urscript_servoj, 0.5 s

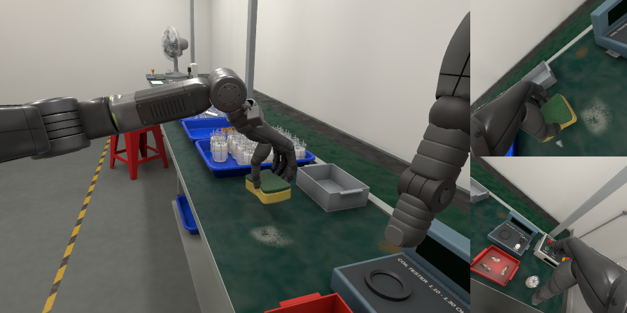R joints 126 13 -82 94 79 -96 79, 503 30 301, 0 0 -100, 100 0 0, 96, tips 15 -12 123, 21 106 124, 4 106 125, -13 107 122, -28 104 102. L joints 69 66 -45 80 69 -66 10, 600 484 86, 0 0 -100, -100 -2 0, 48, tips 15 -11 125, 21 -75 125, 4 -74 125, -13 -70 122, -27 -71 109. Torso joints 168. Camera 326 -62 382, 30 88 -37, 95 -31 3
servoj([2.2012, 0.2334, -1.4245, 1.6414, 1.3803, -1.6816, 1.3844]) # right
rq_move(0) # right
set_thumb([0.015, -0.012, 0.123]) # right
set_index([0.021, 0.106, 0.124]) # right
set_middle([0.004, 0.106, 0.125]) # right
set_ring([-0.013, 0.107, 0.122]) # right
set_little([-0.028, 0.104, 0.102]) # right
servoj([1.2089, 1.1472, -0.7930, 1.4005, 1.1986, -1.1521, 0.1664]) # left
rq_move(127) # left
set_thumb([0.015, -0.011, 0.125]) # left
set_index([0.021, -0.075, 0.125]) # left
set_middle([0.004, -0.074, 0.125]) # left
set_ring([-0.013, -0.070, 0.122]) # left
set_little([-0.027, -0.071, 0.109]) # left
set_torso([0.168])

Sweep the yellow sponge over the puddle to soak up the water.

servoj([2.2008, 0.2325, -1.4248, 1.6410, 1.3800, -1.6814, 1.3844]) # right
servoj([1.2597, 1.1406, -0.7779, 1.3970, 1.2028, -1.2176, 0.1573]) # left
rq_move(166) # left
set_thumb([0.016, -0.018, 0.124]) # left
set_index([0.021, -0.074, 0.125]) # left
set_middle([0.004, -0.073, 0.124]) # left
set_ring([-0.013, -0.069, 0.122]) # left
